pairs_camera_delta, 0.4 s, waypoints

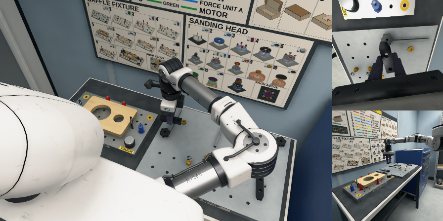R 17 28 989, 0 68 74, 23 -72 66, 24. Base. Camera 887, 0 -67 -74

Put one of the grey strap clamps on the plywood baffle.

position x=-132 y=-19 z=+30 rotation rx=+0.3 ry=+6.1 rz=+6.7 grip=-13 | base forward=+0 left=+0 turn_left=+0.0
